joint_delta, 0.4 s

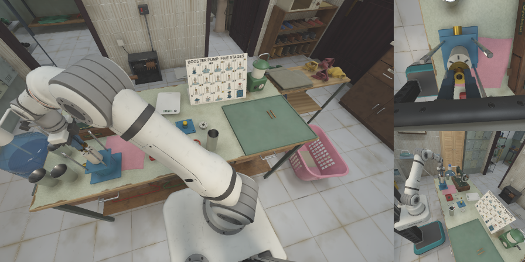R joints -52 41 79 0 60 -36, 451 495 250, 0 0 -100, 100 -4 0, 16. Torso joints 580. Base. Camera -7 128 801, 56 -17 -81, -30 -96 0

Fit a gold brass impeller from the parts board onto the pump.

R500514510500476500484 B500500500
